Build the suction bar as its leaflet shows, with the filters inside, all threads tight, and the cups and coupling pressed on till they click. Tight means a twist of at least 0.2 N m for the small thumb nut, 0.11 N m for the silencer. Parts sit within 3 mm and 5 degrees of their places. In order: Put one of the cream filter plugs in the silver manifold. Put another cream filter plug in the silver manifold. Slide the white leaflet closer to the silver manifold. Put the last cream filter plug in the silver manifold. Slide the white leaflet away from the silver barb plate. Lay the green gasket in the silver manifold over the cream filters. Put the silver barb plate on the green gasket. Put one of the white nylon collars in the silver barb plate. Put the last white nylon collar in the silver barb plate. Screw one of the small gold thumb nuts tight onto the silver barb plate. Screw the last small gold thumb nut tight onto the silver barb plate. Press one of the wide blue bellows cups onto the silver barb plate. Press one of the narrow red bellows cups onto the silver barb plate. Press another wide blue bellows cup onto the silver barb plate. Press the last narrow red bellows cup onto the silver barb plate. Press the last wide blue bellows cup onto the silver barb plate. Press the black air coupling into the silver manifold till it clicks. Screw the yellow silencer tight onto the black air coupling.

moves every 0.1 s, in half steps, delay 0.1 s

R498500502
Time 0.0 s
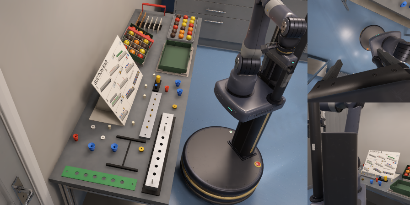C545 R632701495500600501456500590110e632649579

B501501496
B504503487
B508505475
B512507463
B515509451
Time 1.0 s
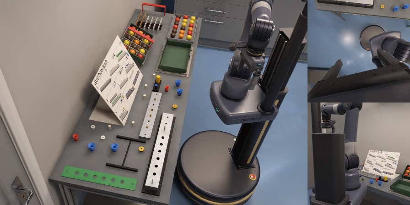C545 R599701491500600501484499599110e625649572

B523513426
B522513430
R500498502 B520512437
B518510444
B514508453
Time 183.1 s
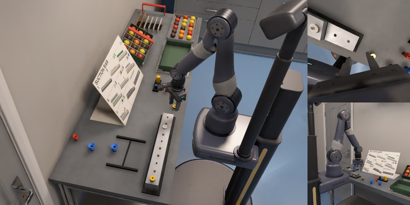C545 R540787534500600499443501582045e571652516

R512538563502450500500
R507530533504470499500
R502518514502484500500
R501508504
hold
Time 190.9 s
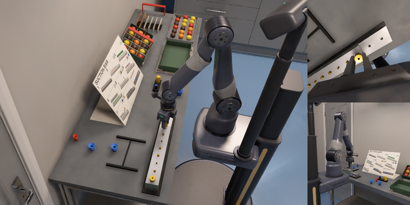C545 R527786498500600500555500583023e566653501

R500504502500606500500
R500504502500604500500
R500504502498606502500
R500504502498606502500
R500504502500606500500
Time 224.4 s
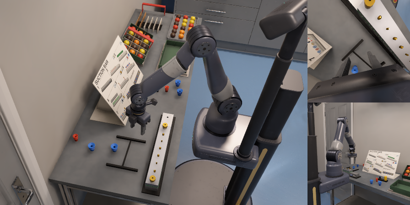C545 R491780483501600501579500439054e549661494

R413526465500458502500
R418532467500458502500
R439534475498466500500
R463530486498476500500
R485518494500488502500
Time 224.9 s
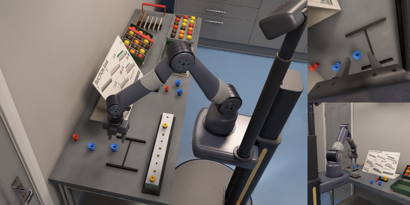C545 R469788474501600500597499474054e531674489

R496508499500496502500
hold
hold
hold
hold
hold
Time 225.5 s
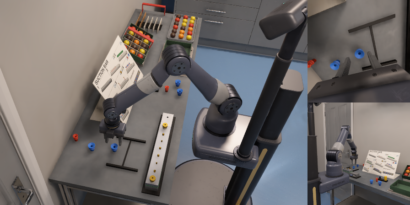C545 R466791473500600500598500480054e529677488

R504498501
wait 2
R502498502
hold
R502500502
R504514499500498500500
R504530497
R502536498500498500500
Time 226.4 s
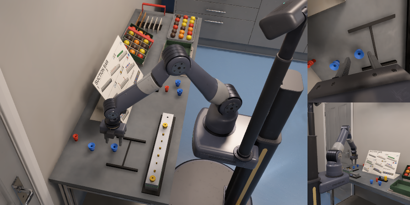C545 R467792473500600500598500480054e528677488

R500530500
R502524502
R502518502
R502512502
R502506502
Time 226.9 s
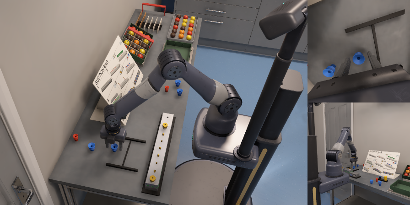C545 R467800472500600500598500481054e525682487

R502502502
hold
hold
hold
R500498502498500500470
hold
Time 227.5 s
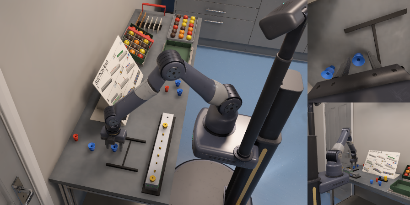C545 R467801472500600500598500481054e524682486

R502498502
hold
hold
hold
R506488499500498502500
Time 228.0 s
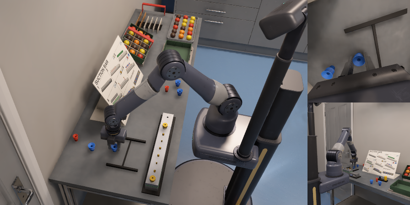C545 R467801472500600499598500481032e524682487

R511468494500494502500
R528452483500488500500
R549446468500484498500
R566448455500480500500
R573452448502476500500
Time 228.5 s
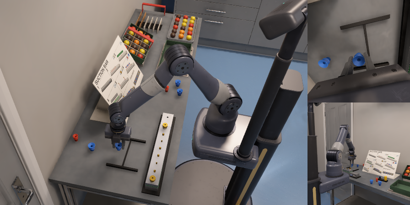C545 R474791467500600500600500491032e531675485

R575458447502476498500
R577462447500478498500
R579466447498478500500
R579470447500478500500
R578474445500478498500
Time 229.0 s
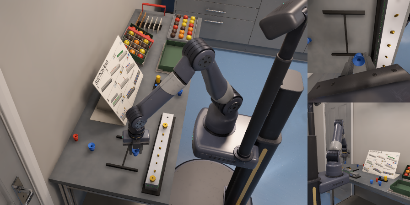C545 R495781452499600500599501513032e547664480

R580482444500478498500
R571492452500480498500
R549506466500484500500
R527512481498490500500
R511510494
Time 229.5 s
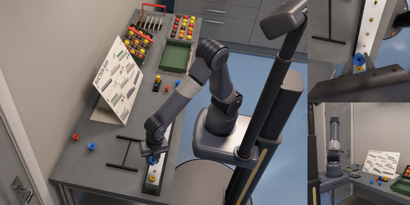C545 R512779439499600501595500531032e558659476

R504506499500498498500
hold
R500498502500500500500
hold
hold
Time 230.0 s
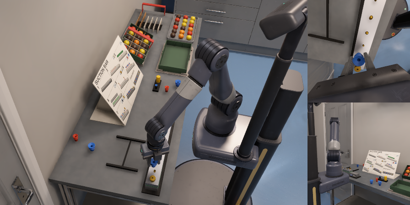C545 R513780439500600500595500532032e558660475

hold
hold
R500500502
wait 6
R507502491
R511504482
R510510484
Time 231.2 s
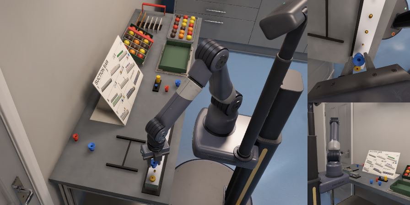C545 R513781437500600500595500532032e558660474

R507516491
R504520497
R502520502
R500520502
R500518502
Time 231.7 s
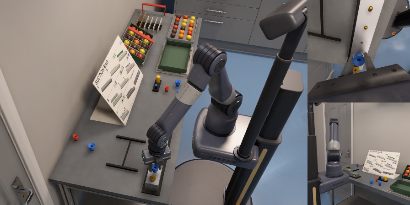C545 R514786436500600500595500532032e556662471

R500510502
hold
hold
R500502502
R500498502
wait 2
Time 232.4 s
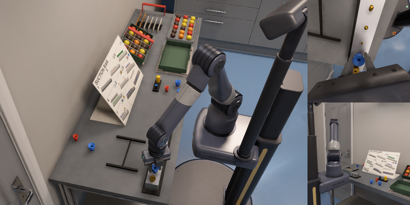C545 R514787436500600500595500532032e555663471

R500498500500500500514
R500498500500500500513
hold
R503498504
R503490504
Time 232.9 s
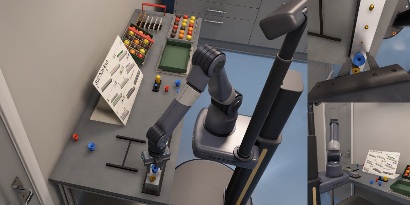C545 R514786435500600500595500532045e555663471

R502474502
R496462503500498502500
R491456508500494502500
R471460519501488504500
R441466534501480506500
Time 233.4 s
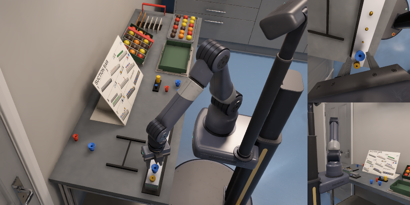C545 R513778437499600500594501535045e559660474

R419474548503474506500
R411484553503472508500
R407494553503472508500
R407498553503472508500
R409502551506472509500
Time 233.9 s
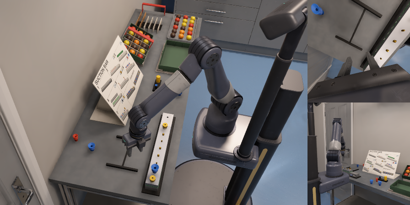C545 R490774449493600501582505557045e553661479

R409504551506472509500
R407506553506474509500
R409508553506474509500
R411510551505472507500
R411512551505472507500
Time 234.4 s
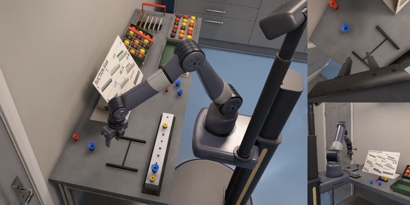C545 R464776463485599503564507576045e540668483

R409514551508474509500
R409516551508474509500
R413518551508472509500
R413520551508472509500
R413526549509474507500
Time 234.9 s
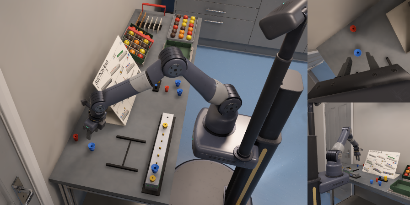C545 R439780476478597504541505591045e526680488

R414532546509474507500
R429534540507476507500
R450532526505482507500
R472524515505490505500
R489514506503494504500
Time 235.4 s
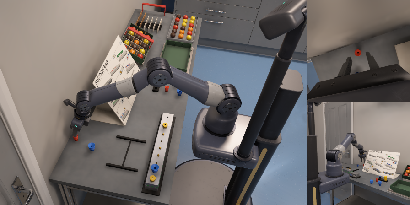C545 R420789486472596506521501598045e513697493

R498504502
hold
hold
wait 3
R504498499
hold
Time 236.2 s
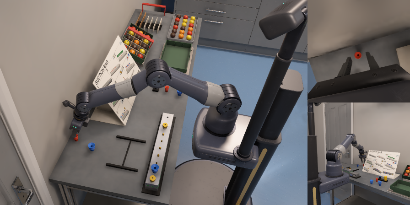C545 R419791487471595506520500598045e512699493

hold
hold
R498514498
R493530495
R493536495
R496530499500500500500
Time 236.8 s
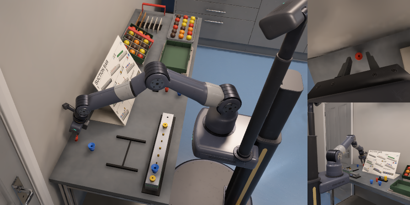C545 R418795486471596506520500598045e511701493

R498524502
R498520502
R498510502
R500504502
hold
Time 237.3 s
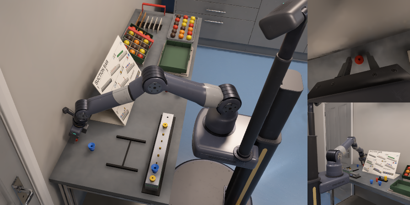C545 R417801486471596506520500598045e509706492

R502500502
hold
hold
R502496502500500500470
hold
hold
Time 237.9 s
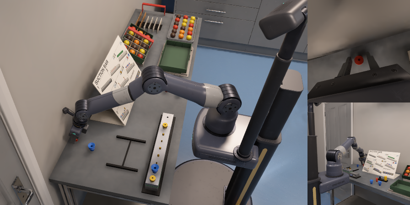C545 R417801486471596506520500598045e509707492

hold
hold
hold
R504496499
R514480498500504500500
R527460494500510498500
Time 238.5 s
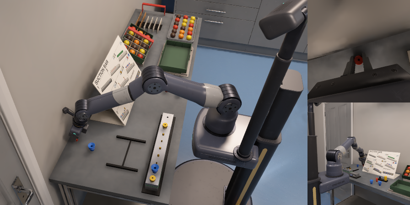C545 R417801486471596506520500598023e509707492

R550450482498518498500
R574450472498524498500
R588456468499526496500
R592462465499528496500
R594466465497528496500
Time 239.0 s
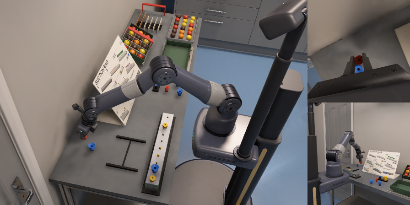C545 R432790480474596510537501593023e518689488

R594468465498528498500
R595472462500528498500
R595474462500528498500
R597476462500528498500
R596478464500528498500
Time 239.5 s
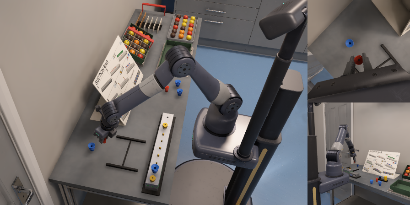C545 R457782470478596515560501580023e534673483

R596480464500528498500
R597482462500528498500
R597484462502528500500
R597488464502528500500
R597490464500528500500
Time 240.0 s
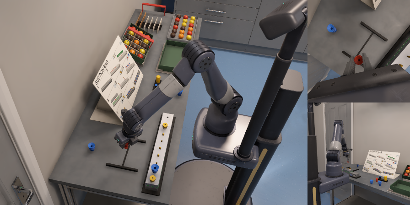C545 R483777459483596521579500562023e548664478

R597494464500528500500
R597500464502528500500
R592506469502526500500
R571516478500522500500
R547522488500516500500
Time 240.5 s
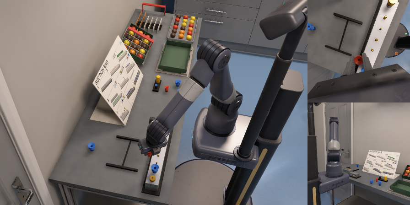C545 R509776449489596527592500539023e560659473

R522518496500508500500
R506510501
R501504504500502500500
hold
hold
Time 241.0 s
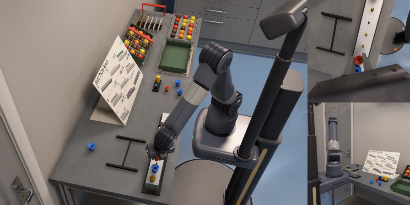C545 R516780448490596528595500532023e561660471

hold
hold
hold
R498500502
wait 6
R504506497
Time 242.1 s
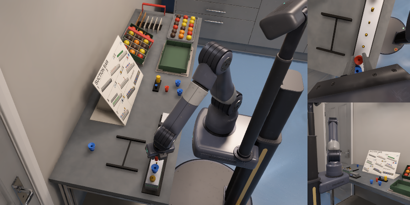C545 R515780448490596528595500531023e561660471

R505512493
R503516495
R502516500
R502516502
R502514502
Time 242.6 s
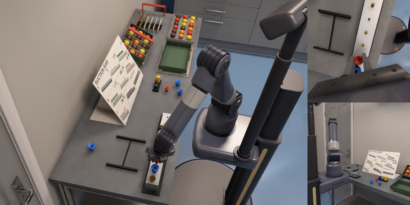C545 R516784447490596528595500531023e559662469

R500514502
R500514502
R500508502
hold
hold
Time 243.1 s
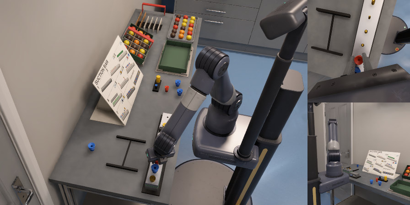C545 R516786447490595528595501531023e558663467

R500502502
R500498502
R500496502
hold
hold
R500496502500500498531
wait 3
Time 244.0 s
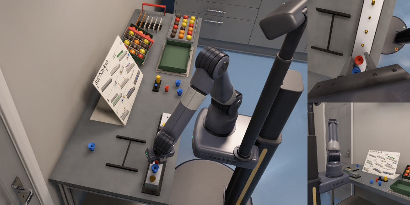C545 R516786447491596528595500531041e558663468

hold
hold
R502492500
R503476495
R499464496
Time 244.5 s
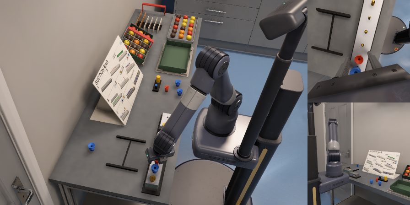C545 R516784447491596528595500531054e558663468

R494458499498500500500
R471462507496504501500
R438470520492506499500
R414482530490508500500
R406492535490508500500
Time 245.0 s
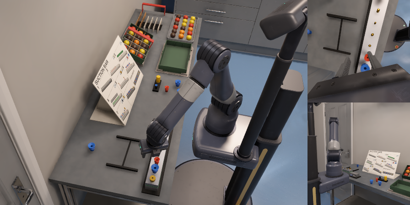C545 R507775449492597524596501528054e559660473

R405500538490508500500
R405504538490508500500
R407506537492508499500
R407510537492508499500
R407514537490510500500
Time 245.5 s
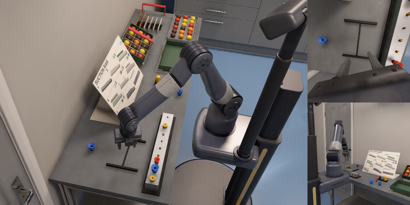C545 R480776458495599516598501521054e545666478

R407516537490510500500
R409518537490508500500
R409522537490508500500
R411526537489508498500
R415532536489508498500
